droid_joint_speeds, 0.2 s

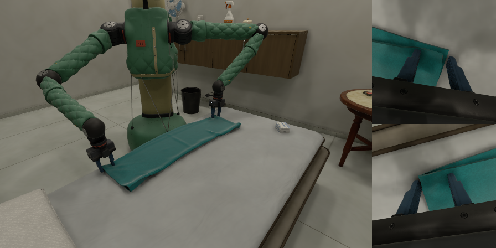R joints 64 32 -84 79 74 -77 2, 839 -151 16, -6 5 -100, -71 70 8, 47. L joints 48 93 -105 136 43 -49 93, 299 459 16, 4 -6 -100, -56 83 -7, 47. Torso joints 375. Camera 1639 200 614, -90 3 -44, 4 100 -2

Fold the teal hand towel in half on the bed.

[0.00, 0.00, -0.01, 0.01, -0.02, 0.00, 0.02, 0.60, 0.00, -0.01, 0.00, 0.00, 0.02, -0.01, 0.01, 0.60, 0.000]
